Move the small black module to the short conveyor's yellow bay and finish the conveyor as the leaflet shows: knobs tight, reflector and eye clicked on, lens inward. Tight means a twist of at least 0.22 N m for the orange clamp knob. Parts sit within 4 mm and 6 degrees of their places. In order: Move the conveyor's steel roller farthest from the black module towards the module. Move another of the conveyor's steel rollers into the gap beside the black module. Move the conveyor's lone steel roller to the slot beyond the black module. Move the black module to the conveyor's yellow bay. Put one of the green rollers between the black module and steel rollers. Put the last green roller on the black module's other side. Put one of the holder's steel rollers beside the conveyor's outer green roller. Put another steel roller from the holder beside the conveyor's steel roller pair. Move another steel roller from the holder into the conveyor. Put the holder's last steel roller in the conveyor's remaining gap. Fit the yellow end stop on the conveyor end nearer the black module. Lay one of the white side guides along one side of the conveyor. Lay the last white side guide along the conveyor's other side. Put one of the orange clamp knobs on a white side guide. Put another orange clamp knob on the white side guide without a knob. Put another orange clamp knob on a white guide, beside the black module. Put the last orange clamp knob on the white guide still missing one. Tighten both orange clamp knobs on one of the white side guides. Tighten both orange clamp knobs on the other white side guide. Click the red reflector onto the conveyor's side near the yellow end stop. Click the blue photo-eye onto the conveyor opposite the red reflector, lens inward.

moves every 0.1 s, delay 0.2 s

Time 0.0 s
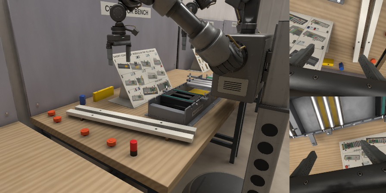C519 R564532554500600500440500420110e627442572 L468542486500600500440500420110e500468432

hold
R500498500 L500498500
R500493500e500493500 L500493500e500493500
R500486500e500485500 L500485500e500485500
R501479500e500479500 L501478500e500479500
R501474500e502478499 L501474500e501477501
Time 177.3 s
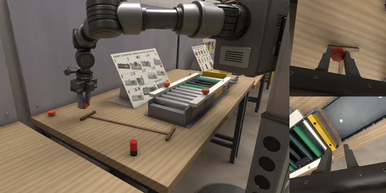C519 R631547585500600500581500558030e690461589 L432585459487599507553501585030e467495405

L563493532
L561493535e493493534
L560492537e493489547
L559492540e494482557
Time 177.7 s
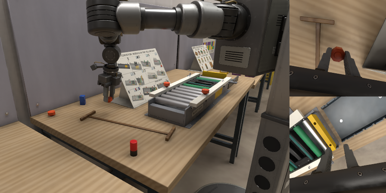C519 R631547585500600500581500558030e690461589 L458582471487599508553500585030e467495408

L558493542499499499500e497482566
L556492544e503479575
L556493544e509480577
L555492544500499499500e516482576
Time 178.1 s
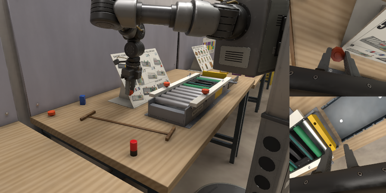C519 R631547585500600500581500558030e690461589 L482579487487599507552500585030e465489429

L555492543e525479576
L555491543e531479573
L554491543e537483569
L555492543500499500500
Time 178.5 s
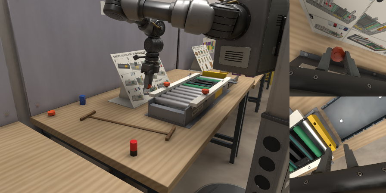C519 R631547585500600500581500558030e690461589 L505576505488599507551500586030e472481461

L555492543
L555492544
L554492544e552485548
L554492543501499499500e556483543
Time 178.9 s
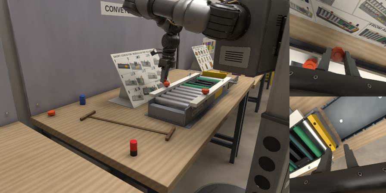C519 R631547585500600500581500558030e690461589 L527572522487599506550501587030e488475488

L554490544e556489538
L554491543e554497533
L554492543500500500500
L552493542
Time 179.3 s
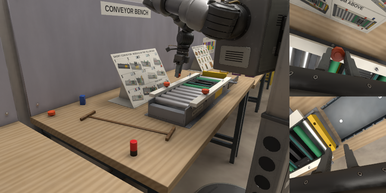C519 R631547585500600500581500558030e690461589 L550569540488599506549500587030e510471505

L548494538501499500500
L538498530
L525502520
L511505510
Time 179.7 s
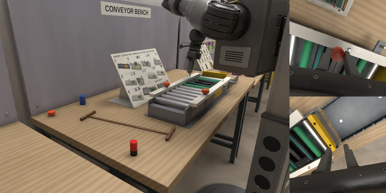C519 R631547585500600500581500558030e690461589 L571566556488599506548501587030e534471516

L504505504
hold
hold
hold
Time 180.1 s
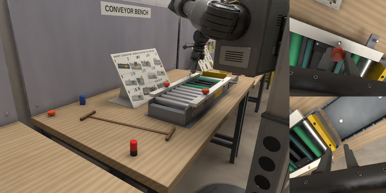C519 R631547585500600500581500558030e690462589 L576568560488599507548500588030e542474519

L494503504
L489507507
L488510507
L492511505
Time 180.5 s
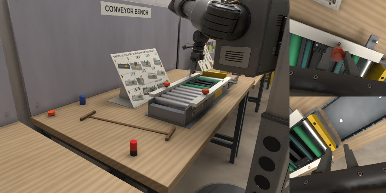C519 R631547585500600500581500558030e690462589 L574569561488599507548500588030e542474519

L496509503
L499506500
L499507500
hold
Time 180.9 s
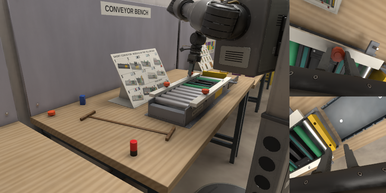C519 R631547585500600500581500558030e690461589 L572572563488599507548500588030e541477519

hold
L501503501
hold
L500500500
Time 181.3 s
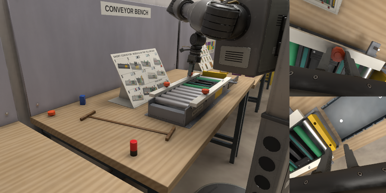C519 R631547585500600500581500558030e690462589 L571573562487599507548500588030e541478519

hold
hold
hold
hold
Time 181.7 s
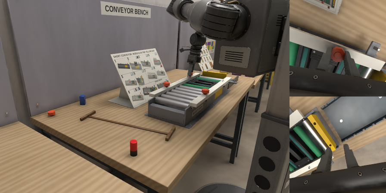C519 R631547585500600500581500558030e690462589 L571573562488599507548500588030e540478519

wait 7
L500500500500500500514
hold
hold
hold
hold
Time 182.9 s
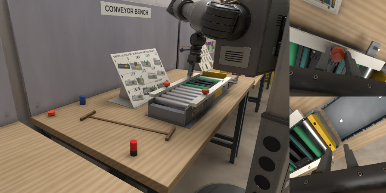C519 R631547585500600500581500558030e690462589 L571573562487599507548500588042e541478519

hold
L500493500
L500485500
L498478498
L493478493500500500506
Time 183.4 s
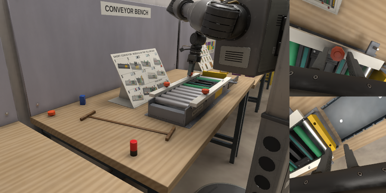C519 R631547585500600500581500558030e690462589 L571572563488599507548500588044e541477519

L479485482
L464494470
L452502460
L447507455e443496473
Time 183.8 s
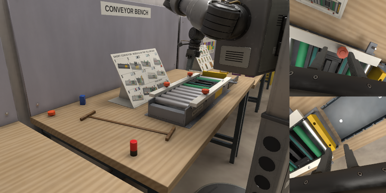C519 R631547585500600500581500558030e690462589 L566564558487599507548500587050e535471517

L447509453
L447509453
L448509454
L446510453
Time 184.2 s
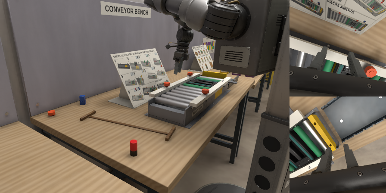C519 R631547585500600500581500558030e690461589 L545566540488599507548499587050e512469506

L446510453e454503453
L446510453
L448508454
L448508454
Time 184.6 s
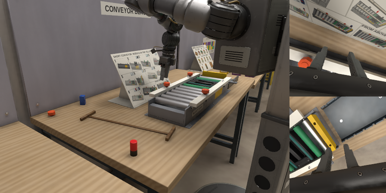C519 R631547585500600500581500558030e690462589 L522571522488599507548500587050e491471489

L447509454e466509435
L447510455e472510433
L447509454e478511431
L447509454e483512428
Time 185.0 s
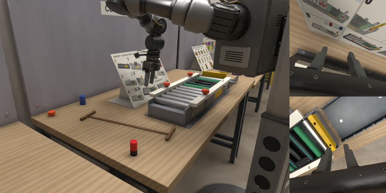C519 R631547585500600500581500558030e690462589 L501574503488599507549500587050e474475464

L447509454
L446509455e494522430
L444509458500499502500e499522437
L441510461500499503500
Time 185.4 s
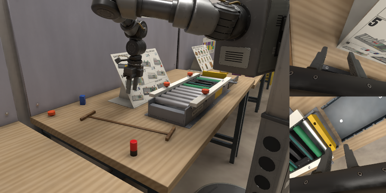C519 R631547585500600500581500558030e690462589 L479578485488599507548500587050e466480435

L438509467501499504500e505519454
L437508472501498505500e505518465
L434509477502497506500e504513478
L433509483502497507500e502508490
